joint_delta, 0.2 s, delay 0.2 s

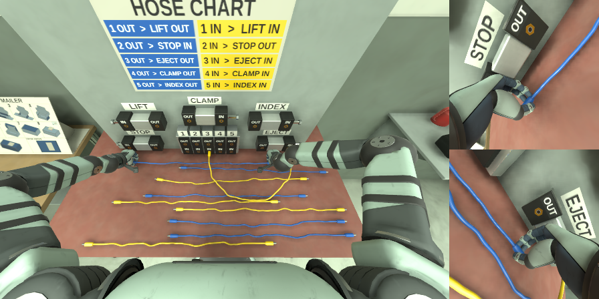R joints 92 35 45 94 28 37 -42, 546 -228 846, 4 -14 -99, 100 3 3, 9, tips 13 29 104, 20 51 105, 6 50 105, -9 34 50. L joints 91 60 40 79 7 15 -70, 546 454 847, 7 14 -99, -100 -2 -7, 10, tips 12 -29 103, 20 -51 104, 5 -52 105, -8 -36 47. Torso joints 822. Base. Head 0 54. Camera 127 1 1545, 58 0 -81, 0 -100 0

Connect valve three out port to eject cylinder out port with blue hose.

R500499500498502498501491t502513495i499493498m499493497r500501498 L500497499498500499498490t500493498i500504499m500502499r500500500 B500500500
